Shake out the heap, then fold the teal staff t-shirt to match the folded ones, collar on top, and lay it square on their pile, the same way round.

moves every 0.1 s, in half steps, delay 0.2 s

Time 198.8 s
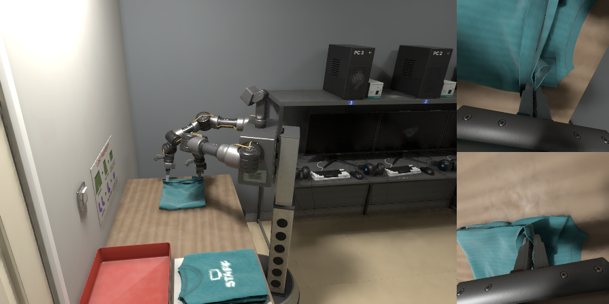C523 R401736689494596472482526595005e460642729 L454735697497599515483485597003e449643630

R501514508 L501514508
R500504503
hold
hold
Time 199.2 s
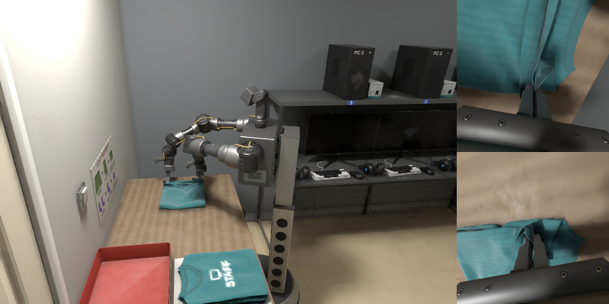C523 R401741692494596472481526595006e460646729 L453740700497599514483485598003e452647635

R500500500501500498500
R500500500
hold
hold
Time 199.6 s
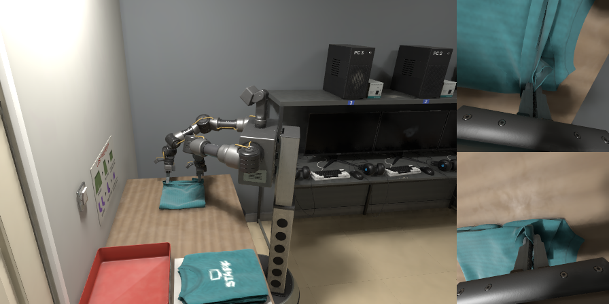C523 R401741692494596473482526595005e460646728 L453740700497599514483485597003e452647635

hold
R501508498 L501510498
R501514496499502502505 L502520494498500499514
R501514496 L502520494498500499508
R500508497500500500516 L501510496500500500515
R501502498 L500504500
